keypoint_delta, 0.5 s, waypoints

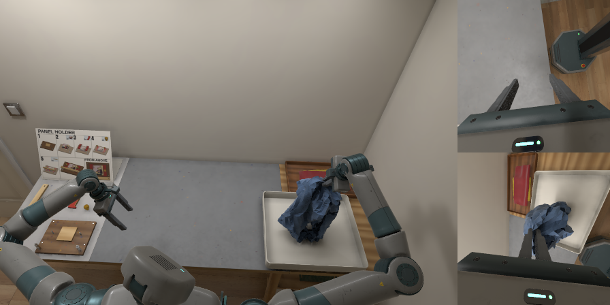R 413 938 783, -4 89 46, -5 46 -89, 8. L -424 1105 711, 34 94 -1, -4 0 -100, 84. Base. Camera 1349, 1 70 71, 100 -2 0

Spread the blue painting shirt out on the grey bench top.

R502494500500502496500498504 L499500500501500500499502500 B500500500
